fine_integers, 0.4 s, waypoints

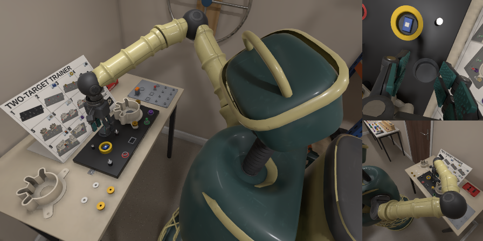R 650 -26 79, 0 0 -100, 98 22 0, 54. Base. Camera 101 324 737, 31 -64 -70, -85 -51 9
64970,-2638,7881,-19565,-24500,-7,5446,0,0,0

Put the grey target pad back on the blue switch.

66426,-3978,6087,-19610,-24589,-27,5446,39,9,6
